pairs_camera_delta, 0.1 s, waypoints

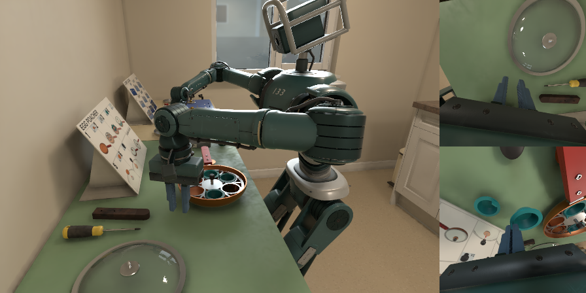R -195 -11 1083, -15 99 -9, 96 12 -27, 2. L -95 138 623, 0 92 38, -97 -8 21, 21. Base. Camera 514, 0 -92 -38

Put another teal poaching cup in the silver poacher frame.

R: position x=+58 y=+56 z=-123 rotation rx=-0.6 ry=-19.8 rz=-8.7 grip=-2 | L: position x=+0 y=+0 z=+0 rotation rx=+0.0 ry=+0.0 rz=+0.0 | base forward=+0 left=+0 turn_left=+0.0
